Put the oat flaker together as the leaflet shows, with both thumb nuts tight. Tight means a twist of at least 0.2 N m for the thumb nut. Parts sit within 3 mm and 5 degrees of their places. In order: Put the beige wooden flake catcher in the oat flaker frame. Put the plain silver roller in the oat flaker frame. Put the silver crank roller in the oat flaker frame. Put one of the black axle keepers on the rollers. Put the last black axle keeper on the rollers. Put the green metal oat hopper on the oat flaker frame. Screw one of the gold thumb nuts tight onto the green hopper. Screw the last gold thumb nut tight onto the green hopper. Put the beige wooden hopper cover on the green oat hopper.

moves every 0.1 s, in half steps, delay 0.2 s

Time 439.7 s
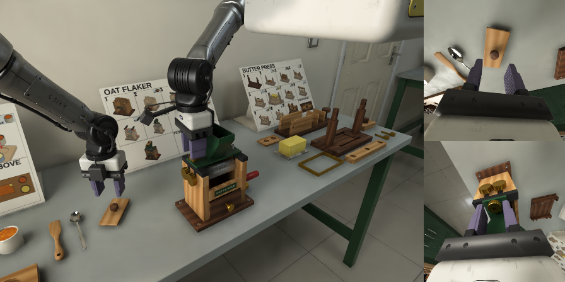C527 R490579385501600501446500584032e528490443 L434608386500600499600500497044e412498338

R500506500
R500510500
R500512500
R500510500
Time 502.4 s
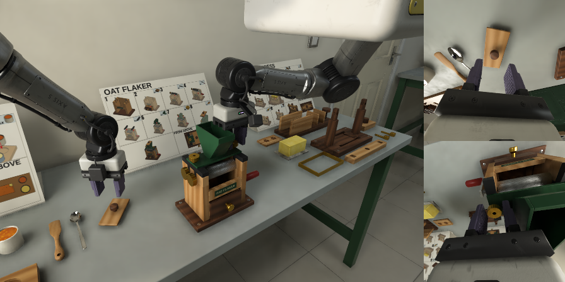C527 R514582402500600500417500444032e589547434 L434608386500600499600500497044e412498338

R502488501e495492511
R500492500500494500500
R499496502500474500500
R500500500500450500500
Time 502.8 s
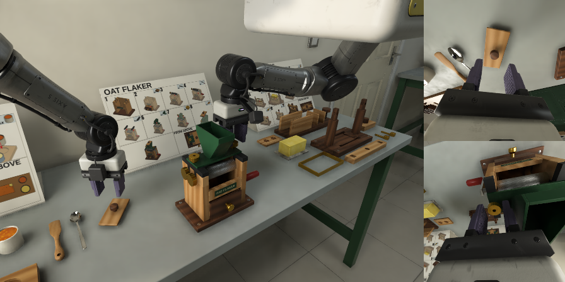C527 R514579402499600500418500443032e587546436 L434608385500600499600500497044e412498338

R500500500500424500500
R500500500500404500500
R500500500500396500500
R499500497498396499500
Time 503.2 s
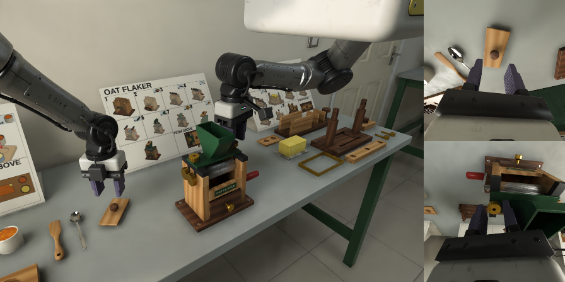C527 R514579402499600500450500413031e584540444 L434608386500600499600500497044e412498338

R498500499498396499500
R499500502500396500500
R500500500500396500500
R500498500500396500500
